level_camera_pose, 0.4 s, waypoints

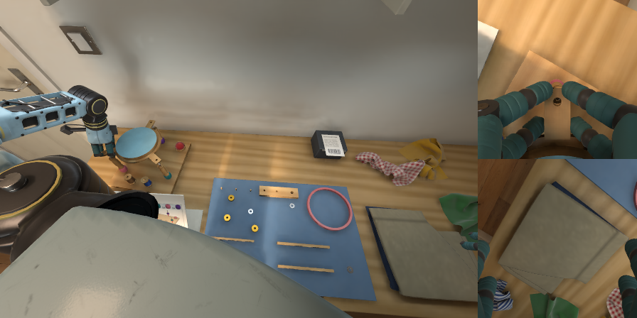R 542 424 6, 0 100 0, -52 0 85, 112, tips 19 -66 131, 19 66 131, -19 66 131, -19 -66 131. L -486 545 384, -31 95 -10, -34 -1 94, 7, tips 19 11 130, 19 -12 129, -19 -18 131, -19 18 131. Base. Head 29 57. Camera 707, 0 84 54, 100 0 0
R636606251500600500448500585112t500500500i500500500m500500500r500500500 L378636346469595490466499594007t500500500i500500500m500500500r500500500 B500500500 E500500

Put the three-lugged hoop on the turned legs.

R636606252500600501448499585112 L379638346469595490466499594000t500498499i500503499m500508498r500492497 E500499
